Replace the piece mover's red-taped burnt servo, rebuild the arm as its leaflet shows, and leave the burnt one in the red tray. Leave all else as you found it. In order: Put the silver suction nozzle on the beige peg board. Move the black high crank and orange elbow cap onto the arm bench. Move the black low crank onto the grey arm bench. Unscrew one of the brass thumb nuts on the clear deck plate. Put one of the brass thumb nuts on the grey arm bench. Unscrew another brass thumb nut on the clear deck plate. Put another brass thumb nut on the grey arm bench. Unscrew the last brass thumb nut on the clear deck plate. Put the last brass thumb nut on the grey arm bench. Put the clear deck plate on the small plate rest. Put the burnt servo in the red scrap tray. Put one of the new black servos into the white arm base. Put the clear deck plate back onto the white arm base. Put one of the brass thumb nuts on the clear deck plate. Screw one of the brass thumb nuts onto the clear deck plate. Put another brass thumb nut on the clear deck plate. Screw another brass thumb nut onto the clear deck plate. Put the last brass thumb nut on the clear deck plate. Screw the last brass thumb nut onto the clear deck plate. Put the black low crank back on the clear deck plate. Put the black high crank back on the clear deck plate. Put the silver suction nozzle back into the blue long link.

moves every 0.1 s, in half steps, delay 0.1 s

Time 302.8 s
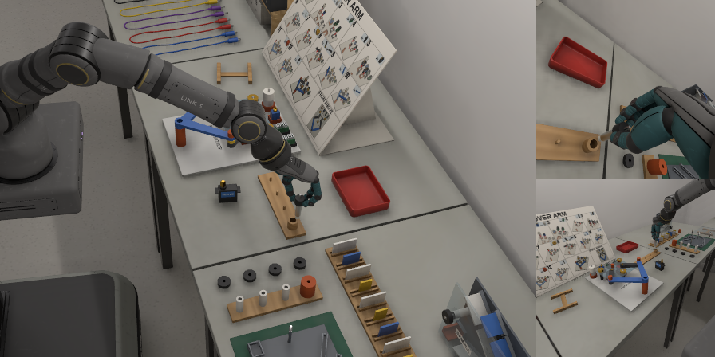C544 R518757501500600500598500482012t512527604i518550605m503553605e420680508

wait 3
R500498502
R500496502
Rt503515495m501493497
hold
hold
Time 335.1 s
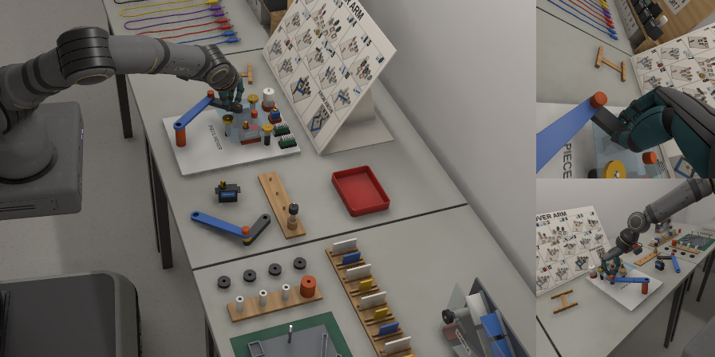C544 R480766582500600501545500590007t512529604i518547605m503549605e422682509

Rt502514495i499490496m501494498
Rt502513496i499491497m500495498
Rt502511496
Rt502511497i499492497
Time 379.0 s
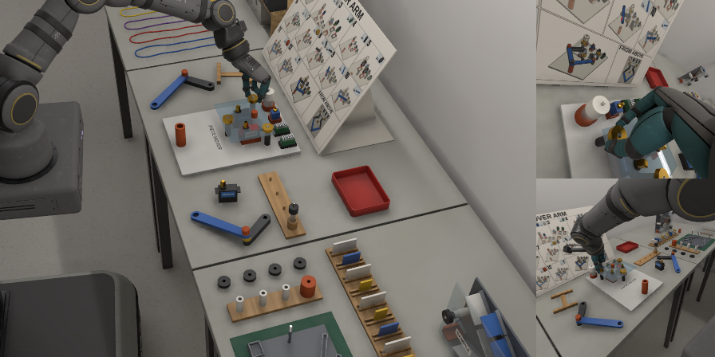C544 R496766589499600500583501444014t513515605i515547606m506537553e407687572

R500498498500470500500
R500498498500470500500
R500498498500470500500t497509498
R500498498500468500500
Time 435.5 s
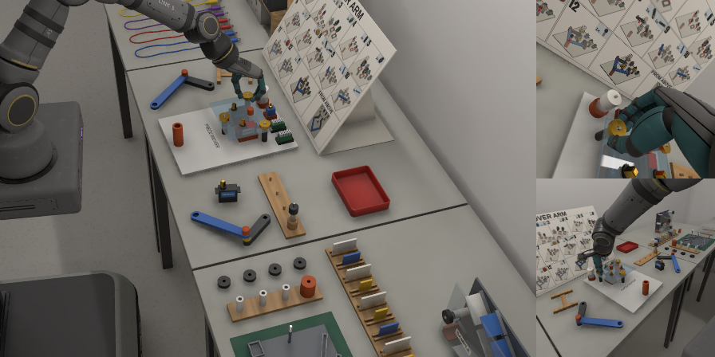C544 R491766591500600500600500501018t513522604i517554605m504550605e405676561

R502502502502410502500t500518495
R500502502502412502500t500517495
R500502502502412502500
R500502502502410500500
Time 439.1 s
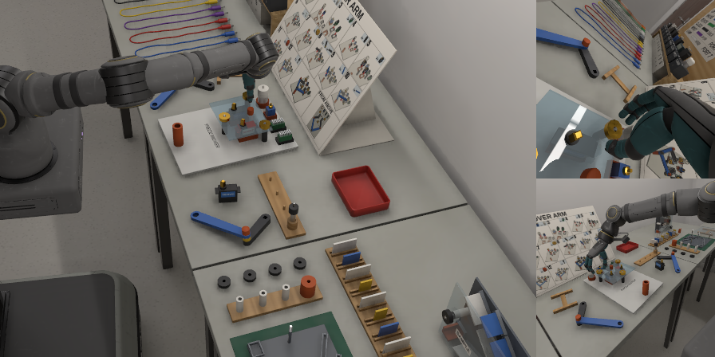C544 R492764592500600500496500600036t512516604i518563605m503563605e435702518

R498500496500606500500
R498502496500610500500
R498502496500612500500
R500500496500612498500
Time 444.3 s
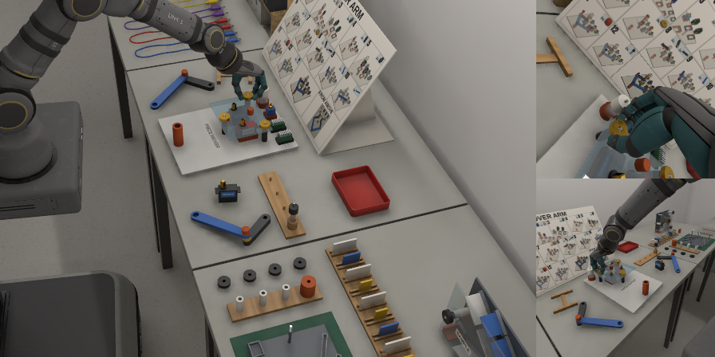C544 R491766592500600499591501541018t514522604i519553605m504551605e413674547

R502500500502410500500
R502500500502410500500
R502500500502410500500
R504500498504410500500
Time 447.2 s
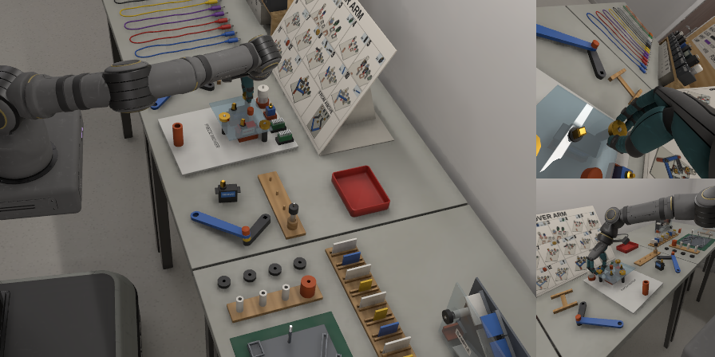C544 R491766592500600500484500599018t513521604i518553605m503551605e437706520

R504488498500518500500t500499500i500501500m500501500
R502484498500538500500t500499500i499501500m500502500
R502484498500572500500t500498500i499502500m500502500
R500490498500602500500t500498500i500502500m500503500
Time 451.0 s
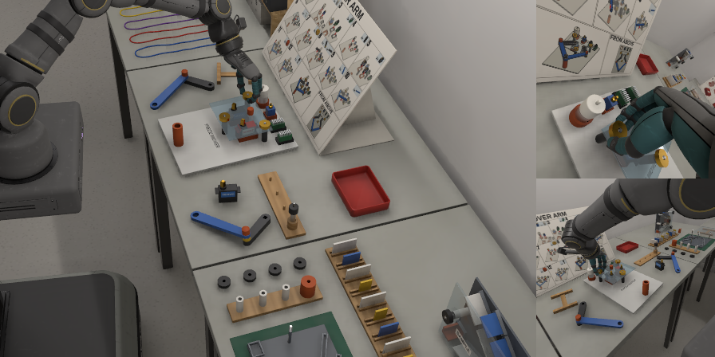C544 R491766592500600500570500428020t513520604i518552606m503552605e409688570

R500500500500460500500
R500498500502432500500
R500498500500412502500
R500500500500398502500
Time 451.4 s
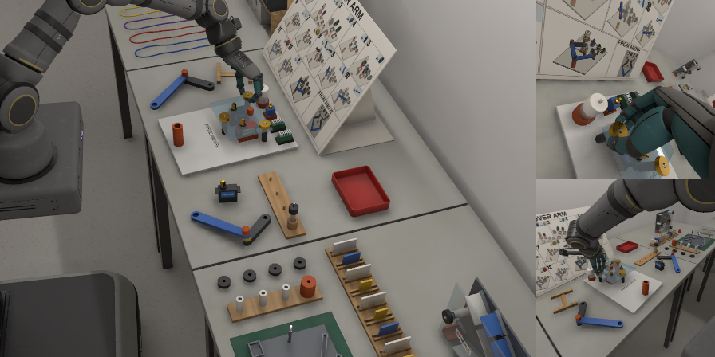C544 R491766592500600500583500445019t513520604i518551606m504551605e407682567

R500500500500392500500
R500500498502390500500
R498502498502390500500
R498502498500390500500
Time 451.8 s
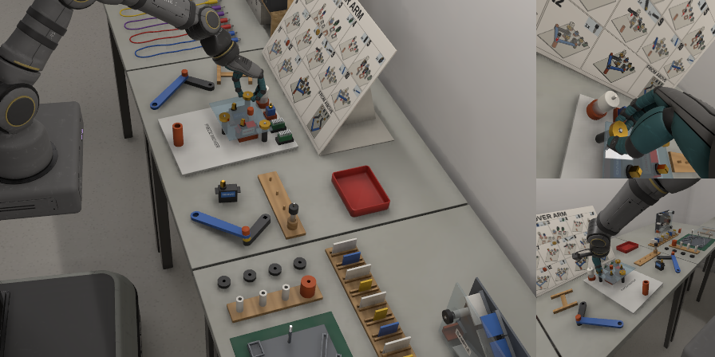C544 R491766592500600500600500498018t513521604i518551606m504551605e408675557

R498504498500390500500
R498504498500390500500
R500502498502390502500
R500500496502390502500
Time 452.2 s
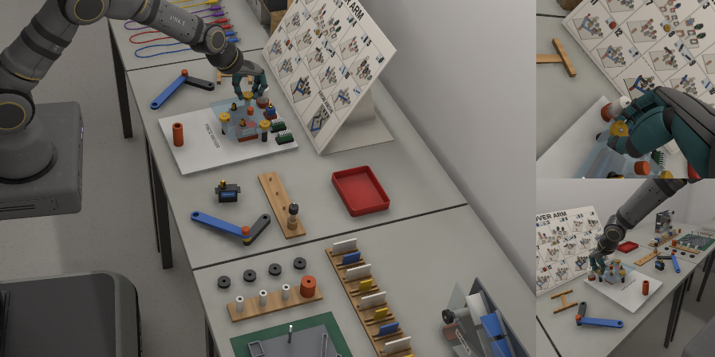C544 R491766592500600499588501547018t513521604i518552606m504552605e416674542

R502500496504390502500
R502498496504390500500e574630382
R500498496504390502500i500484495m500497499
R500498496502388502500
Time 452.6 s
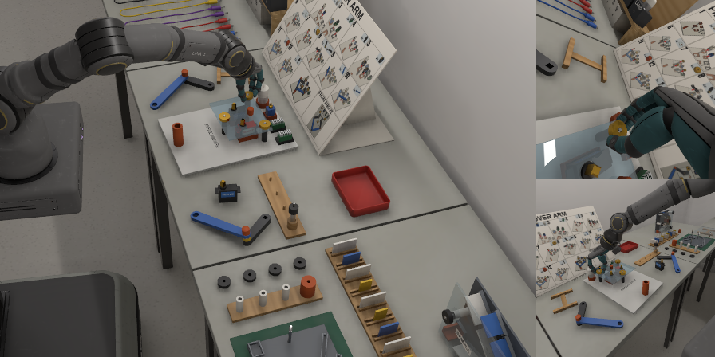C544 R491766592500600499543501591019t515520604i517554606m504550605e431693516

R500500494502394502500t499516496i500489496
R502500494502408502500t499515496
R502500494502428502500
R502500496502456502500i498488496
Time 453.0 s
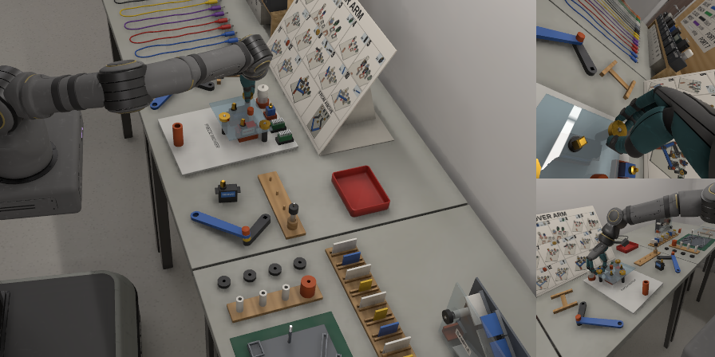C544 R491766592500600499490501599018t514521604i519552606m504551605e437707519

hold
hold
hold
hold
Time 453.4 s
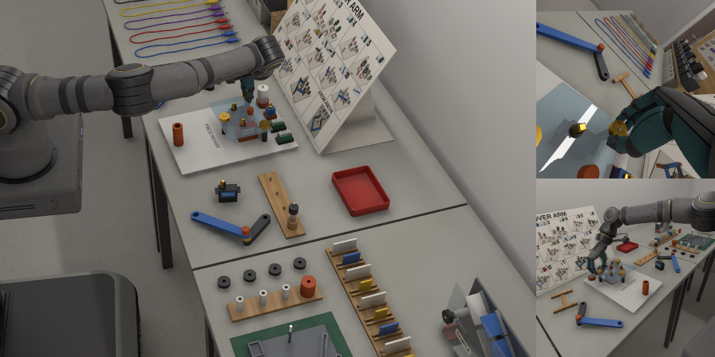C544 R491766592500600500476500597018t514521604i518553606m504551605e438709521

R502496496t499513497i499488497
R502494496498504500500t499506499i500495499m500498500
R504488496500516500500t500499500i500501500m500501500
R504484496500536500500
R504484496500566500500t500498499i500501499m500502499
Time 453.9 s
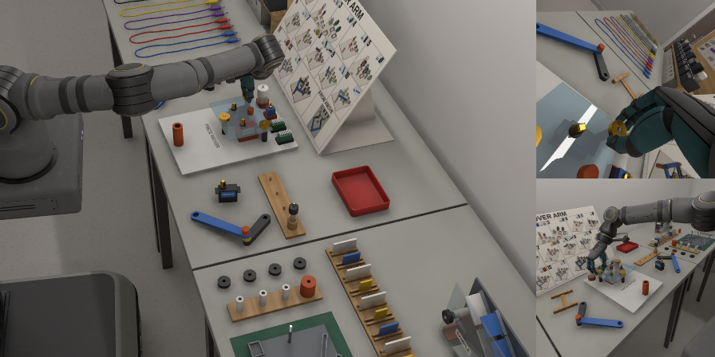C544 R491765592500600500479500598021t514520604i518555607m503552605e437708520

R502488496500594502500t500498500i500501500m500503500
R500496496500614502500t500496500i500503499m500504500
R498500498500622500500t499493500i500510499m500510500
R498504498500624500500t499496500i500508499
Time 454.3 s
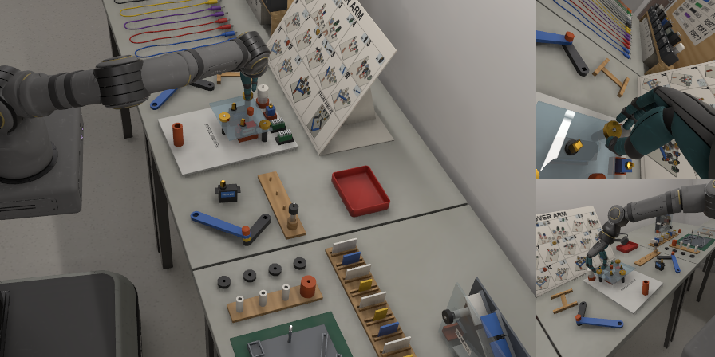C544 R491763592500600499517501598025t514518604i518556606m503555605e433698515

R498504496500624500500t499499500
R500500494502624498500i500501500
R502492494502624498500m500501501
R506486496502624496500m500502501e407456666
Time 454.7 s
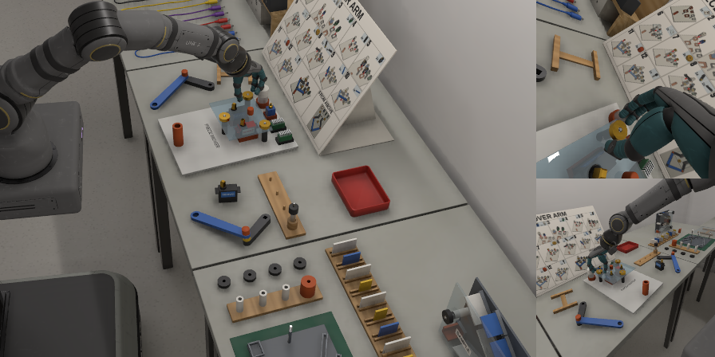C544 R490765592498600498573503568036t513515604i518564605m504562604e423679529

R508482500502626494500
R508484500500626494500
R506486500498626494500
R504492500498626496500
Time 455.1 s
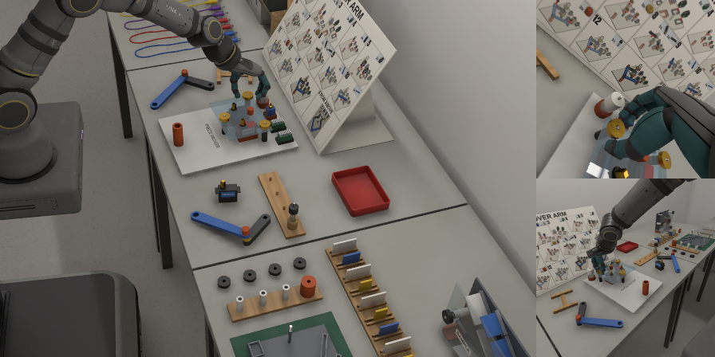C544 R491764591498600501600502509036t513515604i518563605m504564605e410674552

R500496502496624496500
R498502502496608498500
R494506502496586500500
R494512500498556500500
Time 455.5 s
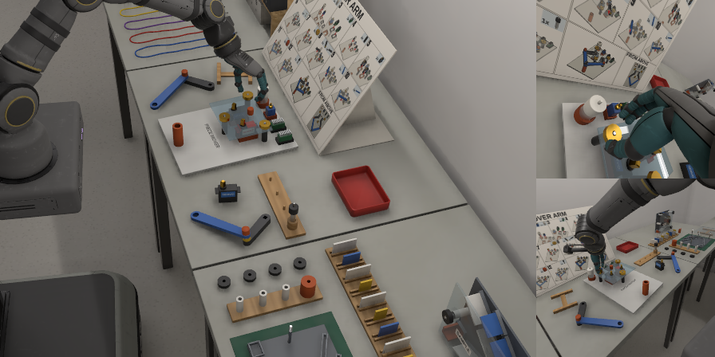C544 R492763591500600501585500447036t513515604i518563605m504564605e409681564

R496516498
hold
hold
hold
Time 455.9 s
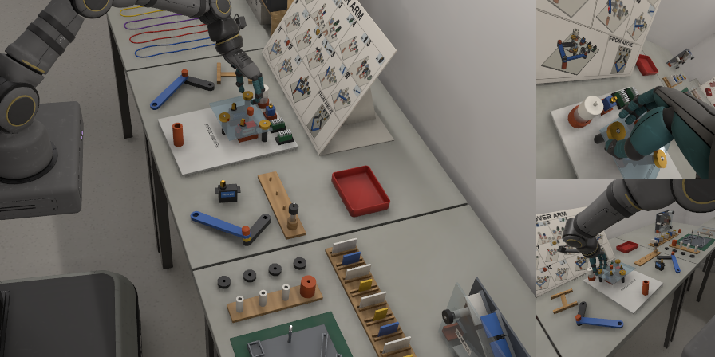C544 R491765591500600500570500428036t513515604i518563605m504564605e411687568

hold
Rt499502500i500497500m500498500
Rt499505500i500495500m500495500
R500500498i500495500m500495500
Ri500494500m500495500
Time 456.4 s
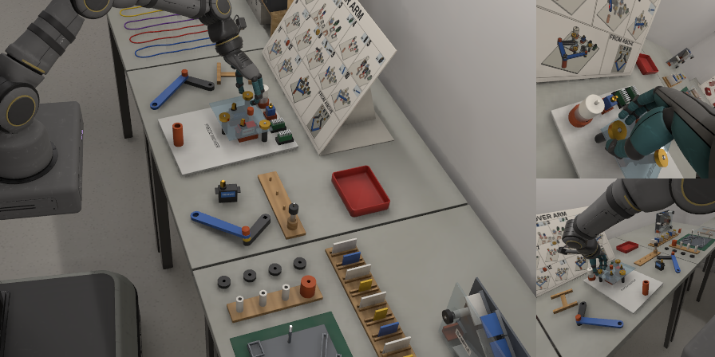C544 R491766591500600500570500428030t513518604i518560605m504561605e411687568

Rt500499500i500494500m500495500
Ri500494500m500495500
Ri500494500m500495500
Ri500498500m500495500
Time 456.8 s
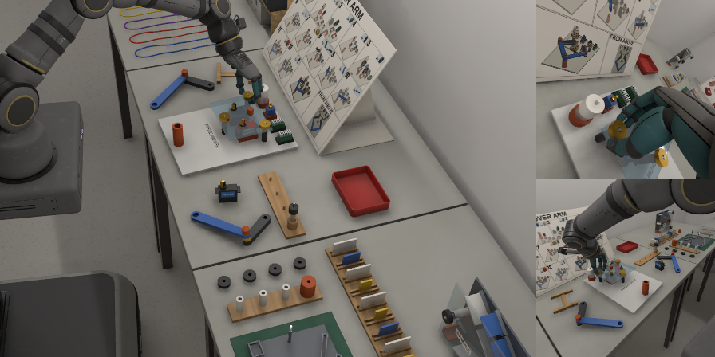C544 R491766591500600500570500428024t512518604i518554606m504555605e411687568

Rm500495500
Ri500500499m500495500
Rm500495499
Rt500503500i499496499m500499499
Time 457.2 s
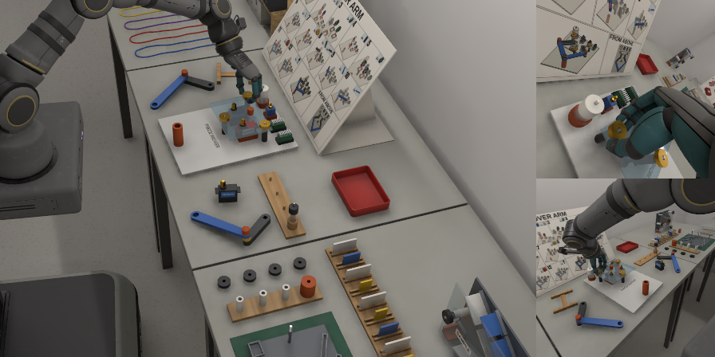C544 R491766591500600500570500428022t512517604i518554606m504550606e411687568

R500500500500498500500t501508499i499493498m500498498
R500498500500486500500t501513498i499490498m500497498
R500498500500468500500t501510498i500492498e494474482
R500498500500440500500
R500498500500418500500i500492497
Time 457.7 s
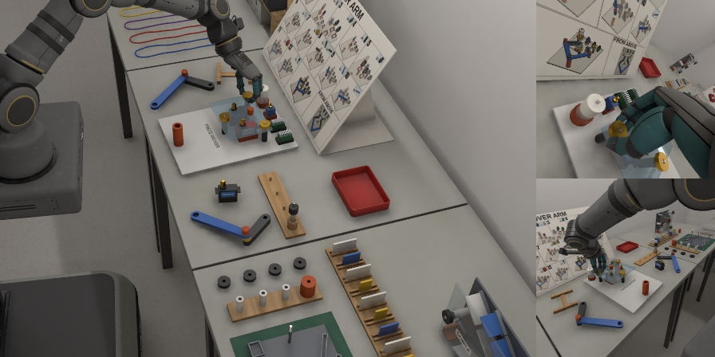C544 R491766591500600500576500434019t513520604i518552606m503550605e410686568

R500498500500402500500t500509498
R500498500500394500500
R498498500500392500500t500510498
R498500500500390502500t500511497i499491497m500496498
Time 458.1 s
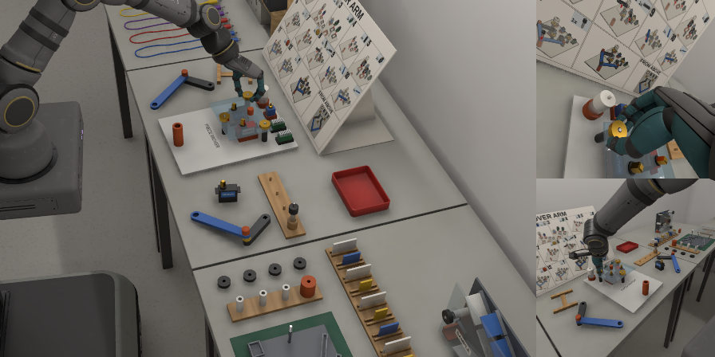C544 R491766592500600500598500479019t513520604i519552605m503550605e408678561

R498500500500390502500t500513497i499490497
R496502498502390502500i499489496m501495498
R496502498502390500500i499488496
R498502500502390500500
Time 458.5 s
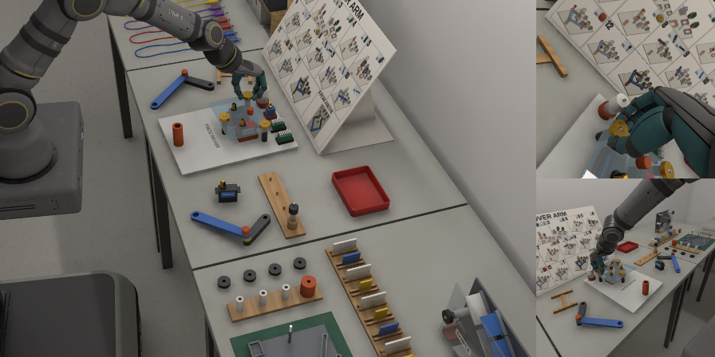C544 R491766592499600499590501543018t513522604i519553605m503551605e416674542

R498500500502390500500
R500498498502390502500
R500498496504390502500
R502498496504390502500t502512497i499490497m500494498
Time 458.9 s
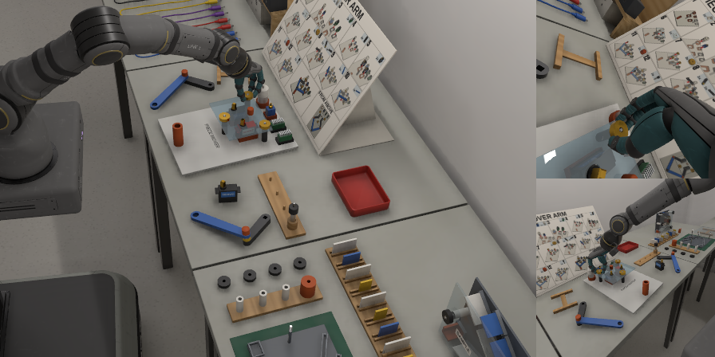C544 R491766592500600498559502581018t512521604i519552605m504551605e425682524

R502498494504390502500
R500500494504390502500
R500500496502404502500
R500500496502422502500
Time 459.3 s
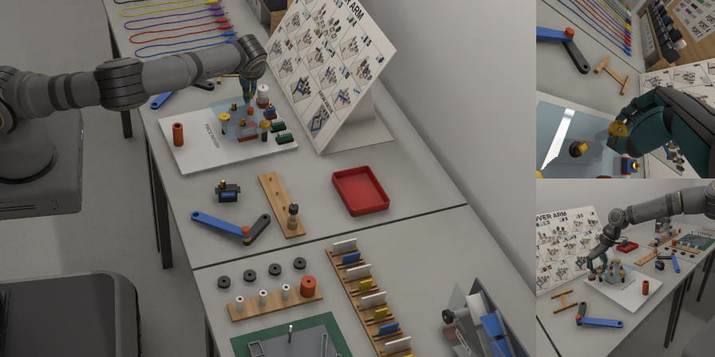C544 R491766592501600499505501600018t514521604i519552605m503550605e434701515

R500500496500448502500
hold
R500500496500488502500
hold
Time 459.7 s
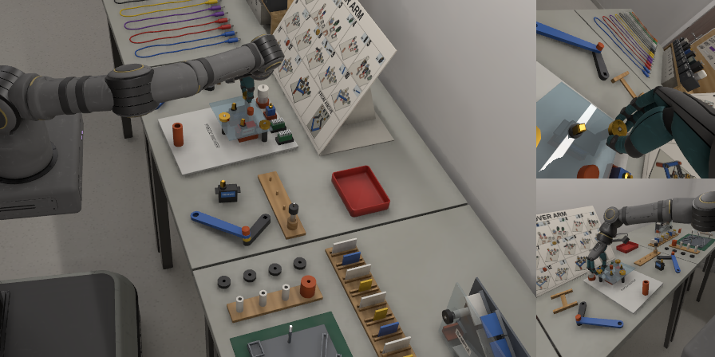C544 R491766592500600500476500597018t514521604i519553606m503550605e437709521

Rt498513496i498489496m500496498
hold
R502500496t498510497i499491497
R502498496t500504499i500496499m501499499
R502494496t501499500i501500500m501500500
R502490496500516500500t501498500i500501500m500501500
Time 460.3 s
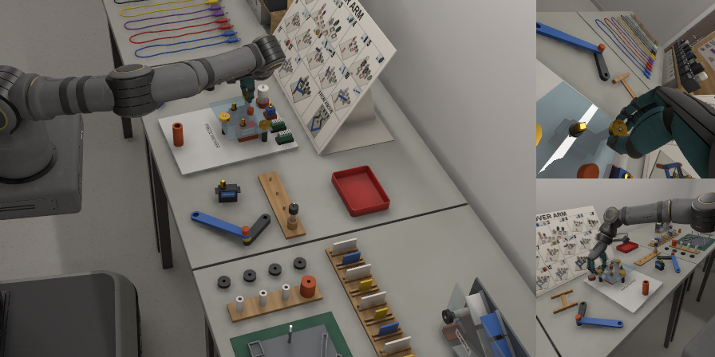C544 R491766592500600500475500597019t514521604i519554606m503551605e438710521

R500484496500534500500t500498500i500501500m500501500e490476466
R500484496500564500500t500497500i500501499m500502499
R500488496500592500500t500495500i500505499m500506499
R502494496500612500500t499494501i499509499m500512500
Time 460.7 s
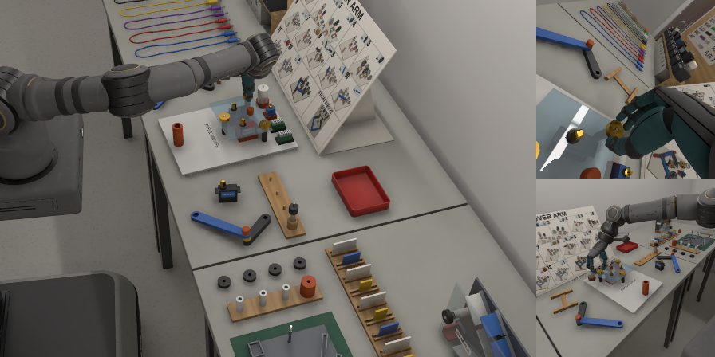C544 R491763592500600500501500600025t515518604i519557605m503554605e435704516

R500500498500622500500t499497501i499508500m500510501
R498504498500624500500t499500500i499504500
R498504496502624500500t499501500
R500500494502626500500
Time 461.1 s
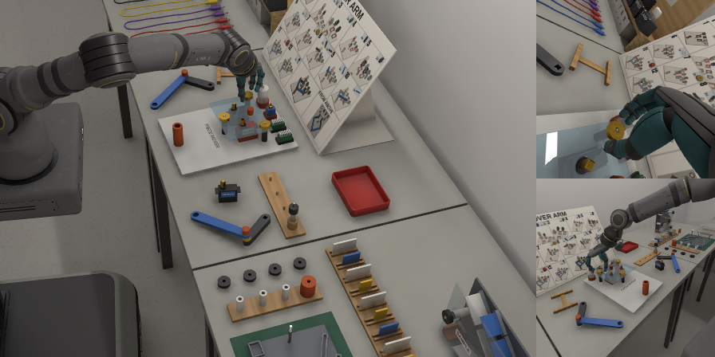C544 R491765592499600498560502580036t514515604i518564605m503563605e426684521

R502494494502626498500i500499500
R506486498502628496500m500501500e411446668
R506482500502628494500
R506482500500628494500
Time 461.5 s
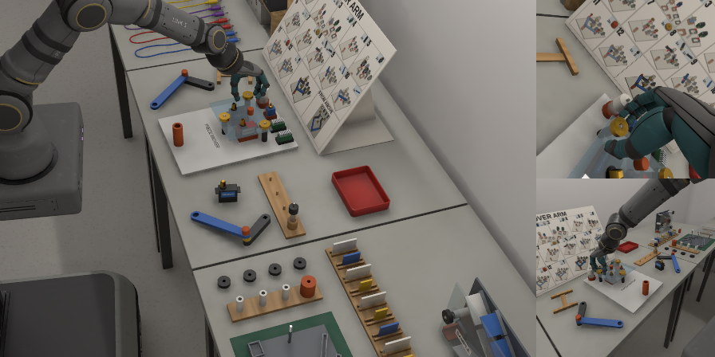C544 R490765591497600499594503534036t513515604i518563605m503564605e416674540

R504488500500628494500
R502492500498626496500
R500496500496624496500
R498500502496608498500
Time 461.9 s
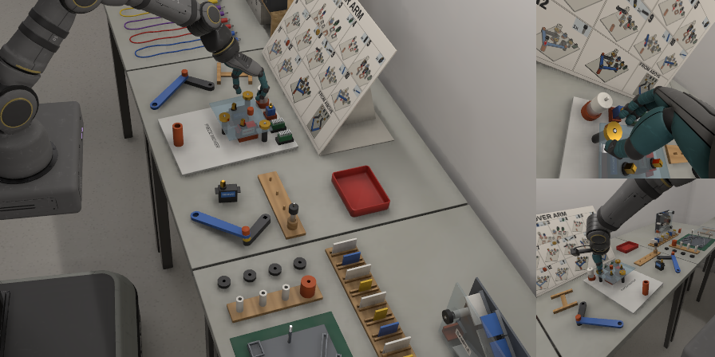C544 R491763591500600501592501461036t513515604i518563605m503564605e410678559

R496506502496586500500
R496512502498556500500
R496516500
R498514498
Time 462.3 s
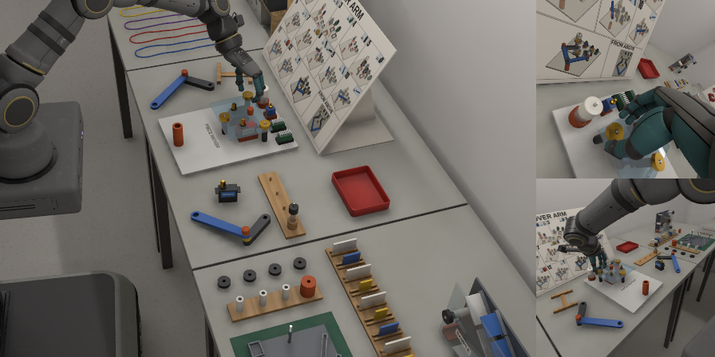C544 R491764592500600500572500430036t513515604i518563605m503564605e412685565

hold
hold
hold
hold
Rt500505500i500495500m500495500
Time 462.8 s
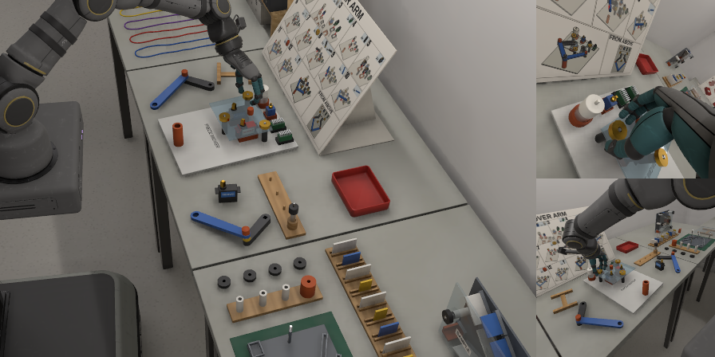C544 R491766591501600500569500428036t513515604i518563605m503564605e413686566

hold
Rm500495500
Rt500504500i500495500m500495500
Rt499504500i500495500m500495500
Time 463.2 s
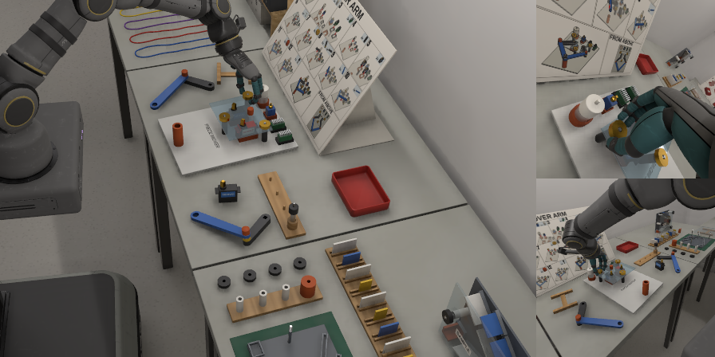C544 R491766591500600500570500428027t513519605i518558605m503559605e413686566

Rt499499500m500495500
Ri500495500m500495500
Ri499500500m500495500
Rm500495500
Ri500501500m500494500
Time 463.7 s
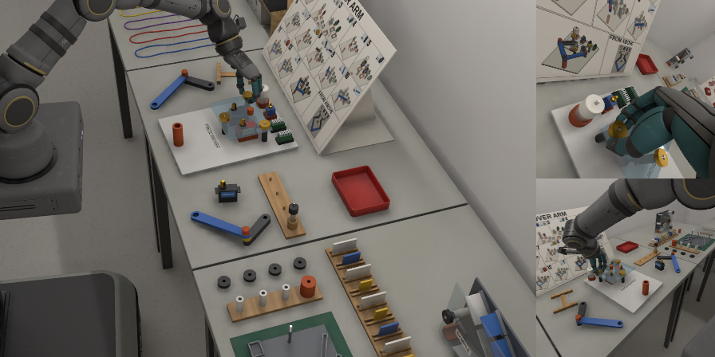C544 R491766591500600500570500428022t513518605i517555606m503551606e413686566

Rt500505499i500496499m500499499
Rt501509498i500493498m500498498
R500500500500492500500
R500500500500478500500t500509498m500497498
R500498498500454500500t500509498i500493498m500496498
R500498498500428500500t500510498
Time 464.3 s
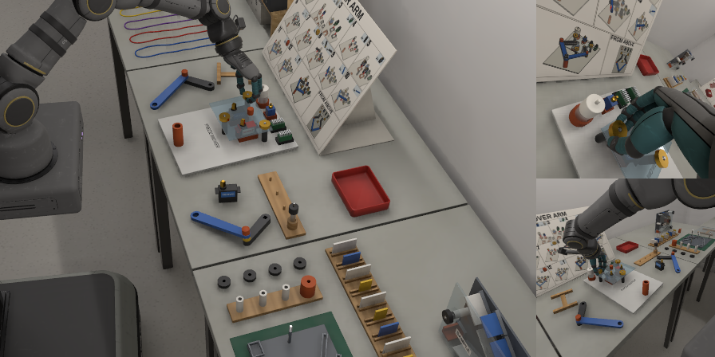C544 R491766591500600500572500430019t513520604i518553605m503551605e412686566

R502498498500408500500
R500498498500398502500m501497499
R500498498500392502500t500512498i499492498m501496499
R500498498500390500500t500513497i499491498
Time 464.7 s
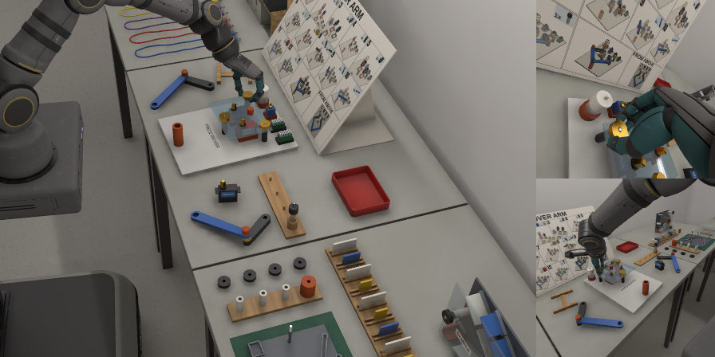C544 R491766592500600500594500465019t513520604i518553605m503550605e410678560

R500500498502390500500t500514496i499490497m500495498
R498502498502390500500
R498502498500390502500
R500502498500390500500i499489496
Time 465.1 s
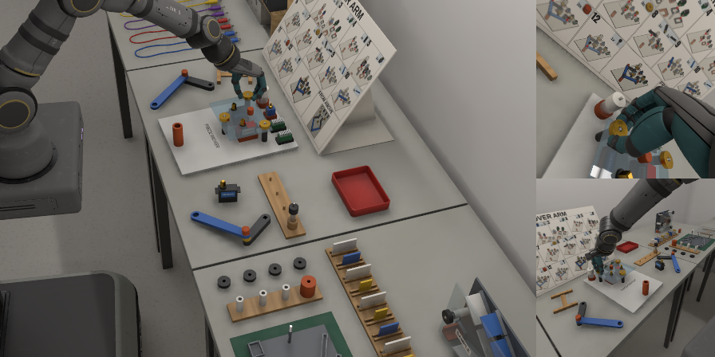C544 R491766592499600500598501522018t513522604i518554606m503551605e412674549

R500500498502390500500
R500498498504390500500
R500496498504390502500
R502496498504390502500
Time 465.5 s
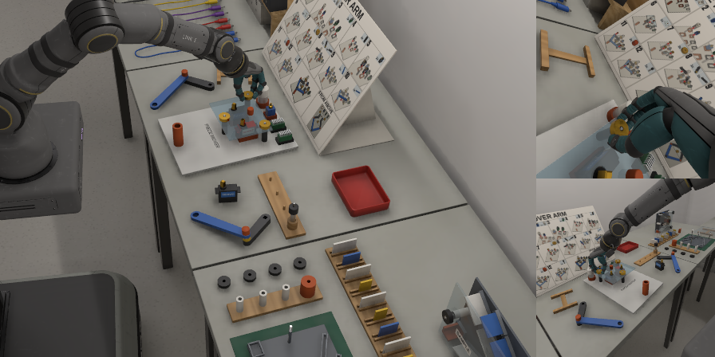C544 R491766592500600498570501572018t514522604i517555605m503551605e424680526

R502496496504388502500
R502496496504388502500t501514497i500490497
R500498496504396502500e540608520
R500498496502412502500
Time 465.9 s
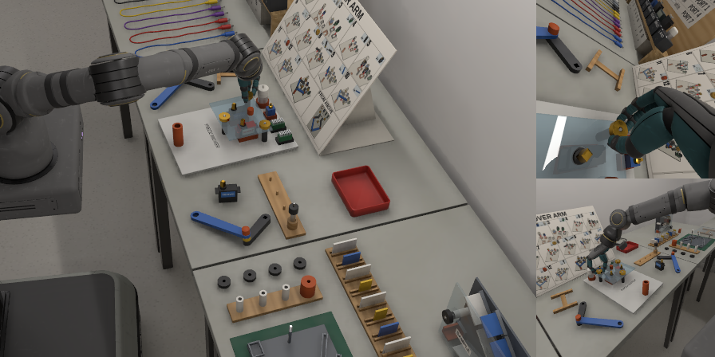C544 R491766592500600499519501598018t513522604i518553605m503551605e434700514

R498498496502436502500
R498500496500460500500
hold
Rt500509498i499492498m501496499
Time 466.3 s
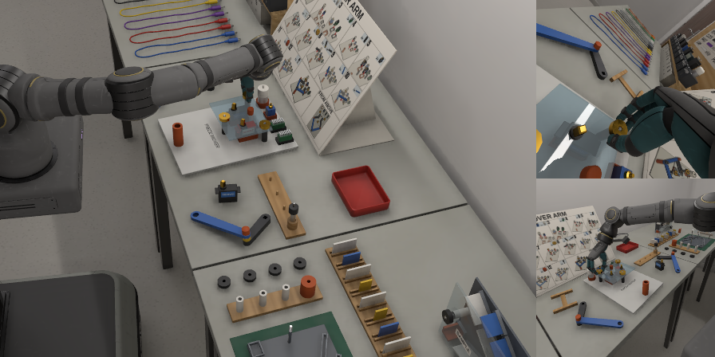C544 R491765592500600500479500598018t514522604i518554605m503551605e438710520

Rt500510497m501496498
Rt500512497i499490497m501495498
Rt500513496i499489496m501494497
R500498496
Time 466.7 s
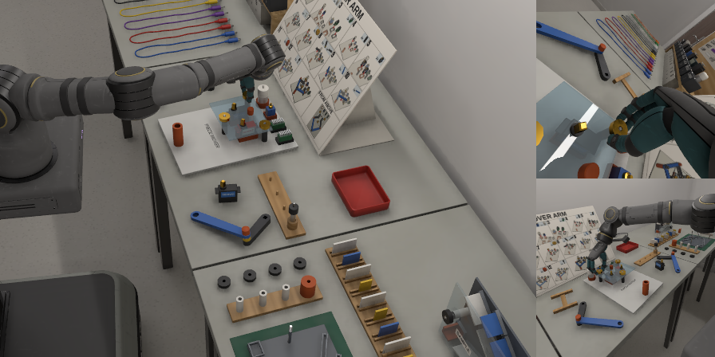C544 R491765592500600500475500597018t514522604i518554606m503552605e438711521

R500496496
R500492496i499489497
R500490498
R500498498500500500500
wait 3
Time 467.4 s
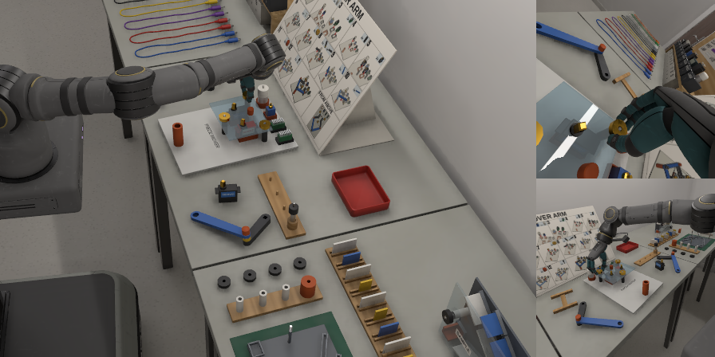C544 R491765592500600500475500597018t514522604i518554606m503552605e438711521

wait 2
R500496496500502502500t500512497i499490497
R500494496500504502500t500505499i500495499m500497499
R500488496500518500500t500499500i500501500m500501500
R500482496500536500500
R500482496500566500500t500498500i500502500m500502500
